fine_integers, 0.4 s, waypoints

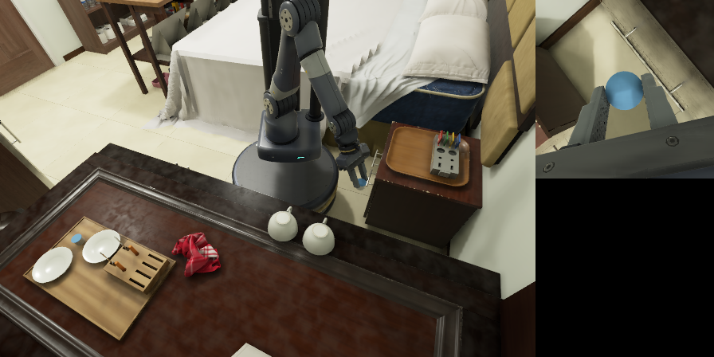R 392 292 229, 36 35 -87, 71 -70 1, 35. Base. Camera 1044 75 996, -65 -11 -75, -7 99 -8
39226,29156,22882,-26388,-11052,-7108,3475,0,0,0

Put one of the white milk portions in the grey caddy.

32213,42965,20607,-25429,-12484,-6764,3021,-7,-3,0
